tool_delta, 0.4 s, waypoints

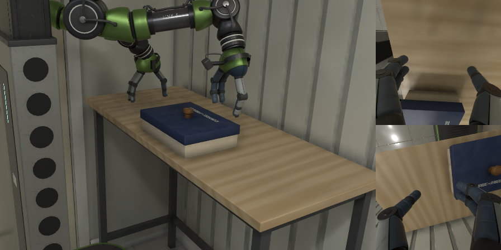R 114 326 1081, -6 99 12, -45 -14 88, 70, tips 0 -44 145, 12 43 147, -12 43 147. L -128 427 1494, 0 100 0, 84 0 54, 117, tips 0 68 145, 12 -66 147, -12 -67 146. Base. Camera 497, 1 34 94, 100 -3 0

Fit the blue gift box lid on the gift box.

done
